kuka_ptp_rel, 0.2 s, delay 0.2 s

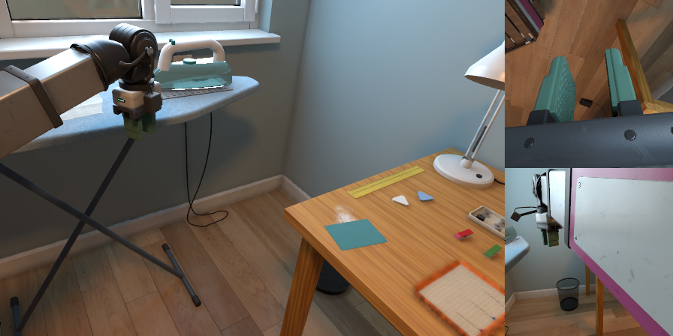R joints -66 105 100 79 0 -105 78, 223 636 919, 0 0 -100, 22 98 0, 30. Camera 576 1 1288, -12 83 -54, 97 20 9

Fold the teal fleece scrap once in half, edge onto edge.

PTP_REL {A1 3.16, A2 -0.81, A3 12.0, A4 12.3, A5 0.21, A6 0.62, A7 1.62}
